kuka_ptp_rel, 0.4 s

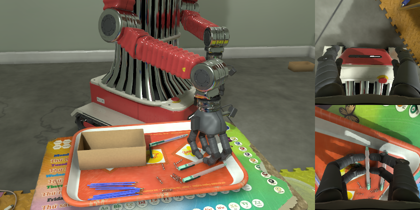R joints 23 12 0 79 10 -75 21, 503 -351 248, 12 -5 -99, 91 -39 12, 7, tips 18 -12 131, 18 11 131, -18 11 131, -18 -11 131. L joints 10 -5 -37 92 -10 -87 127, 326 -9 265, -1 0 -100, 0 -100 0, 126, tips 18 74 147, 18 -74 147, -18 -74 147, -18 74 147. Torso joints 140. Camera 757 -922 703, -54 72 -43, 79 61 1

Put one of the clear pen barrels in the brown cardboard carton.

R: GRIP(0.0)
R: SET_thumb({thumb_x 0.0, thumb_y 0.6, thumb_z -1.6})
R: SET_index({index_x 0.0, index_y -4.0, index_z -2.3})
R: SET_middle({middle_x 0.0, middle_y -3.6, middle_z -2.4})
R: SET_ring({ring_x 0.0, ring_y 3.6, ring_z -2.4})
